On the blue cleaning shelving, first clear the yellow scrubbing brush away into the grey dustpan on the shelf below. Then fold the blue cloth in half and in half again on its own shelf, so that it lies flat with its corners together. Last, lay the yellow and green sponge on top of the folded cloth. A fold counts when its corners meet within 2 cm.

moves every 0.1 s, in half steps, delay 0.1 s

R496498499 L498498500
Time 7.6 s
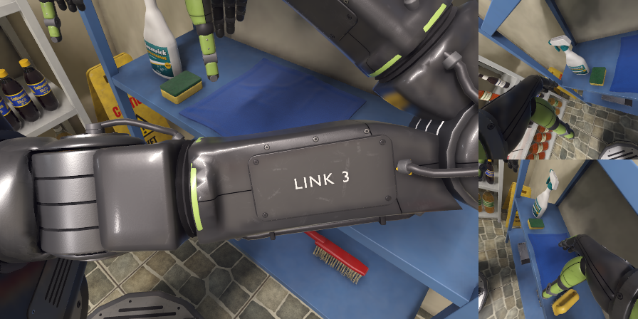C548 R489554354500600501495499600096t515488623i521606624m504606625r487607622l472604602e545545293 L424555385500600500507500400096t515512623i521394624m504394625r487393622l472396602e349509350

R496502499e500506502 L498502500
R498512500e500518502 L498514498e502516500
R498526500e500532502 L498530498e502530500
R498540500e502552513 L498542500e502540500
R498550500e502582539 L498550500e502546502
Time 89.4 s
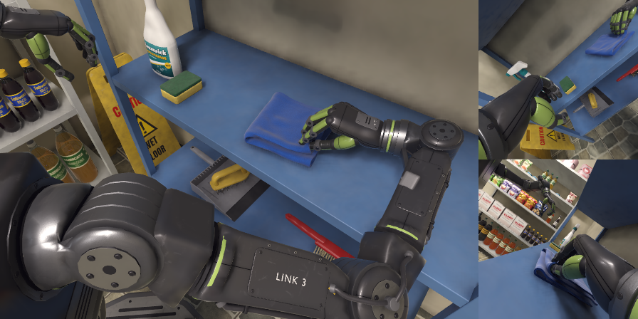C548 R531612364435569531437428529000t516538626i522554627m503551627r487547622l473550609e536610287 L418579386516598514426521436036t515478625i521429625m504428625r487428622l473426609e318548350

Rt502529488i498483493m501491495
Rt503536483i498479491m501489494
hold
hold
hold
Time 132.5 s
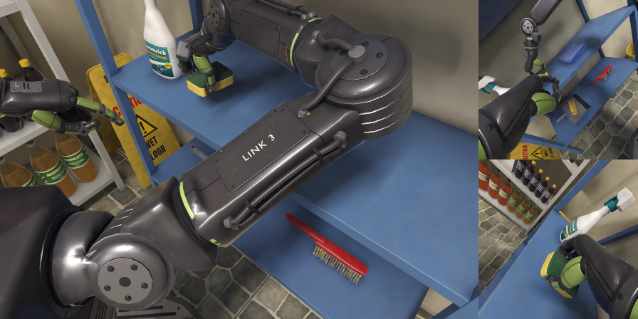C548 R477601403500599514425491565047t516512625i521574626m504573626r487570622l472570609e535554317 L426595355522597512415525454000t533422594i529390621m505460564r490462558l478463555e321568354

R585494442498498500500m500499500
R583494443
R582494445498498498500t499505500
R582496445t499505499
R584496446498498498500t499506499
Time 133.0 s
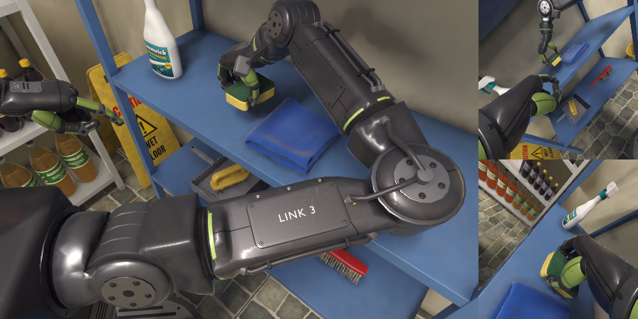C548 R501600387500599514424490564048t516511625i521574626m504573626r487570622l472570609e545581302 L426595354522597512415525454000t533422594i529390621m505460564r490462558l478463555e321568354

R584496446t499508499m500498499
R575500452t499510499i500497499
R563508460498498498500
R551512468
R540514475
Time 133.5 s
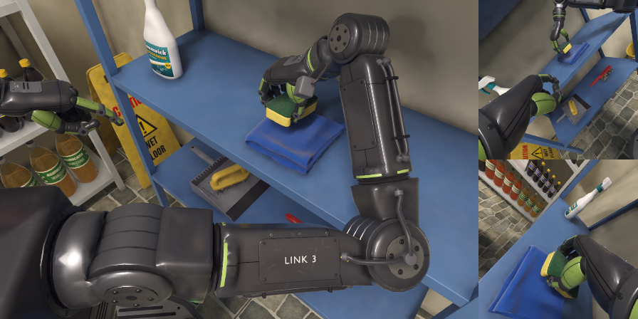C548 R520601375499599515423490563045t516513624i521573625m504573625r487570622l472570609e544604299 L426595354522597512415525454000t533422594i529390621m505460564r490462558l478463555e321568354

R526510485
Rt499507500
R500498498
R498498500
Ri500498500
Rt499506499
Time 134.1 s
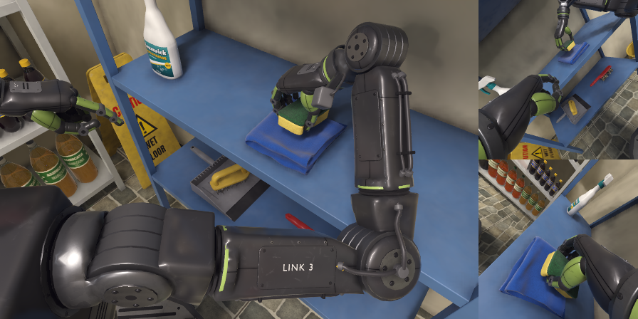C548 R524603373500599514423491563045t517513625i521573625m504573625r487570622l472570609e543606298 L426595354522597512415525454000t533422594i529390621m505460564r490462558l478463555e321568354

hold
R498498502i500498500
hold
Rt499507500i500497500
hold
